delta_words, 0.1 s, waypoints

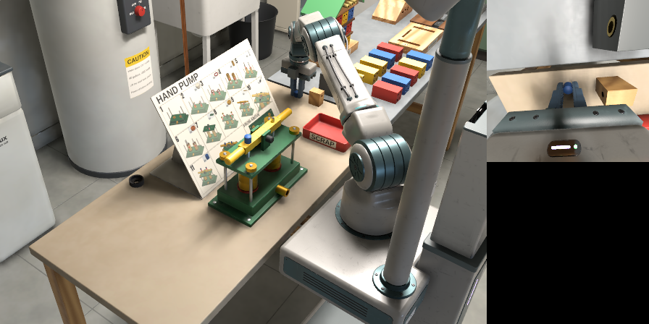R 184 951 1611, 0 100 0, 81 0 -59, 17. Base. Camera 965, 0 61 79, 100 0 0

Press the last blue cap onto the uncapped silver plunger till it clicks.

R right 0 tipaway 0 close 17 B500500500
